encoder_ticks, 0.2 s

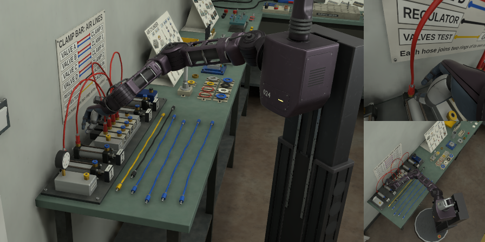R joints 56 63 -74 84 27 -71 138, 554 -461 120, 50 -1 -86, -2 -100 1, 11, tips 13 23 104, 13 56 105, 6 37 59, -8 34 53, -18 33 48. Torso joints 769. Base. Camera 1131 990 924, -50 -74 -45, -84 55 3
2689,2761,1207,3004,2359,1238,3613,11,13,23,104,13,56,105,6,37,59,-8,34,53,-18,33,48,769,0,0,2048

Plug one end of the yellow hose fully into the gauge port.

2663,2804,1210,3147,2345,1160,3677,11,13,23,105,12,56,105,6,37,60,-8,34,54,-18,33,49,769,0,0,2048
